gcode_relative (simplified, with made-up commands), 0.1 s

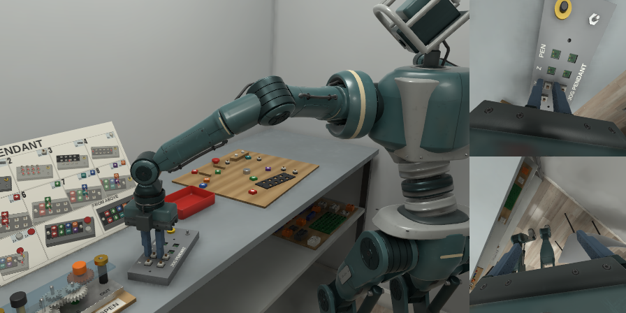R 358 -212 205, 0 0 -100, 0 -100 0, 110. L -92 734 36, 0 -1 -100, -41 -91 1, 20. Base. Camera -919 695 549, 93 -17 -33, -18 -98 0

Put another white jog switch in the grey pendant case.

T2 G91 G1 X0.0 Y0.0 Z6.0
